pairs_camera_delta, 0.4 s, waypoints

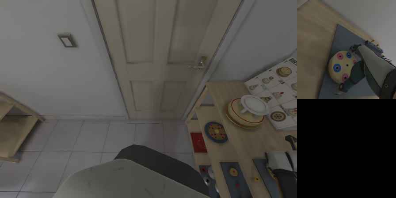R 674 360 548, 0 59 80, 96 24 -18, 96, tips 15 -27 114, 21 120 115, 4 121 116, -13 122 112, -28 118 92. Base. Camera 696, 0 -60 -80

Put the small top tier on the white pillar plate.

position x=+0 y=+0 z=+0 rotation rx=+0.0 ry=+0.1 rz=+0.0 thumb thumb_x=+0 thumb_y=+5 thumb_z=+4 index index_x=+0 index_y=-5 index_z=+4 middle middle_x=+0 middle_y=-5 middle_z=+4 ring ring_x=+0 ring_y=-4 ring_z=+3 little little_x=+0 little_y=-5 little_z=+5 | base forward=+0 left=+0 turn_left=+0.1
